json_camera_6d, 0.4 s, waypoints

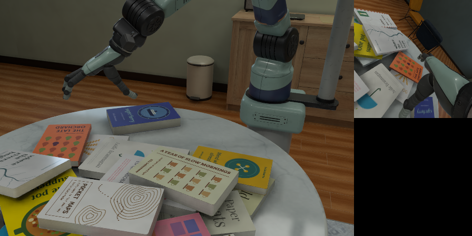R -191 -44 854, -1 90 44, -100 1 -3, 96, tips 16 -37 107, 21 130 107, 4 131 108, -13 131 104, -31 124 85. Camera 505, 1 -90 -44
{"arm": {"position": [-0.191, -0.044, 0.854], "rotation": [0.027, 0.444, -0.895, -1.000, 0.006, -0.027], "gripper": 0.096, "thumb": [0.016, -0.037, 0.107], "index": [0.021, 0.130, 0.107], "middle": [0.004, 0.131, 0.108], "ring": [-0.013, 0.131, 0.104], "little": [-0.031, 0.124, 0.085]}}

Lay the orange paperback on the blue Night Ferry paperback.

{"arm": {"position": [-0.314, 0.017, 0.904], "rotation": [0.062, 0.440, -0.896, -0.998, 0.017, -0.060], "gripper": 0.096, "thumb": [0.016, -0.037, 0.106], "index": [0.021, 0.130, 0.107], "middle": [0.004, 0.131, 0.108], "ring": [-0.013, 0.130, 0.105], "little": [-0.031, 0.125, 0.084]}}
